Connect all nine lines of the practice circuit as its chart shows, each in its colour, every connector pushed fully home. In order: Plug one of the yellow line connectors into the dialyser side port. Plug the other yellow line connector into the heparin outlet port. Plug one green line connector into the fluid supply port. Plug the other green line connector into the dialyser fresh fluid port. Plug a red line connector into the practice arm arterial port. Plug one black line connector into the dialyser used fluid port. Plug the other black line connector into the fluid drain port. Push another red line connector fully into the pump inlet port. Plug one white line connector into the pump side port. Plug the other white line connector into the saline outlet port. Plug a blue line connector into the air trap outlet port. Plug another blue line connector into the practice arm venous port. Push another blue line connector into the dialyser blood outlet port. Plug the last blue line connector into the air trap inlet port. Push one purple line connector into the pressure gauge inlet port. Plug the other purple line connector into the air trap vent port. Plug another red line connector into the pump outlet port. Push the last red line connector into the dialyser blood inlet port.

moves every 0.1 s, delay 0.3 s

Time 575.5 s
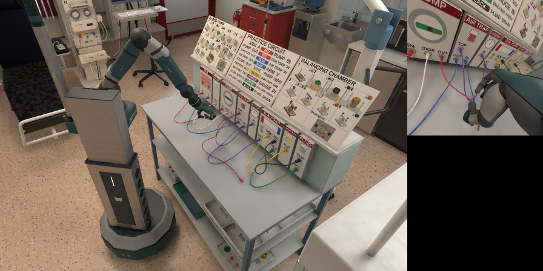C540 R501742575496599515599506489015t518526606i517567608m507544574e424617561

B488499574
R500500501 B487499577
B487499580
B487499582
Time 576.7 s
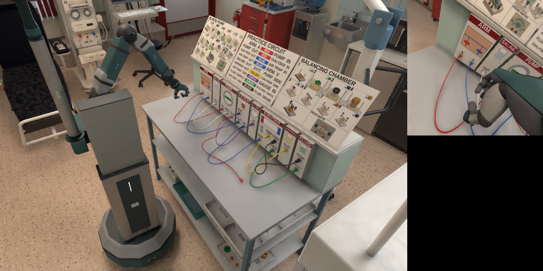C540 R455742634487599509584506553015t518526606i517567608m507544574e403617575

R500500500 B493500539
B495500530
B497500521
R500500500 B498500511
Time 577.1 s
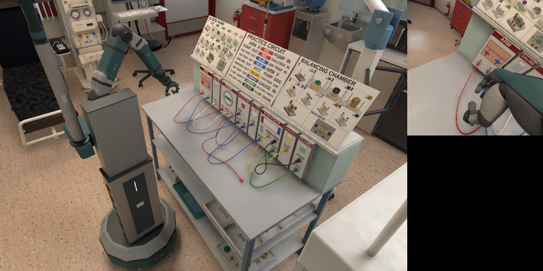C540 R441742642486599507576506565015t518526606i517567608m507544574e398617576

B495500502
R501499499 B486500494
R501499499 B473500488
B460500483
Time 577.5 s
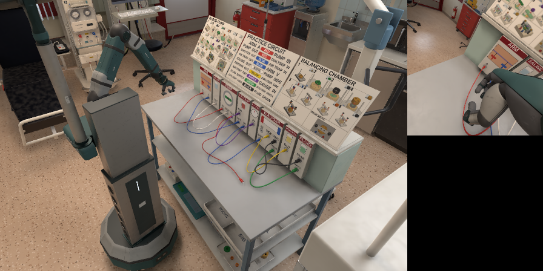C540 R437742643486599506573506568015t518526606i517567608m507544574e397617575

B449501478
R501500499 B442501475
B438501474
B438501475
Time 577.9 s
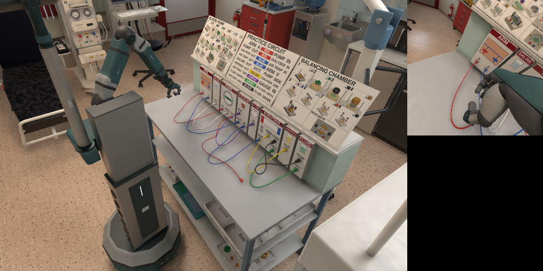C540 R453742629486599507576506565015t518526606i517567608m507544574e410617563

B441501476
B449501479
B458501483
B470501488
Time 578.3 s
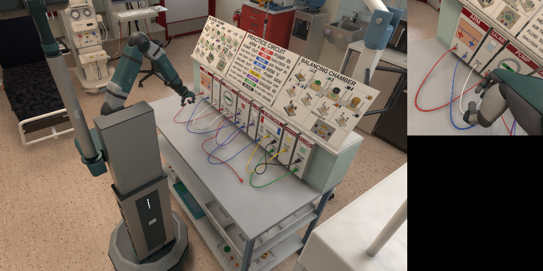C540 R478742603487599508580506559015t518526606i517567608m507544574e430617541

R499500501 B484500495
B496500497
B501500490
B501500478
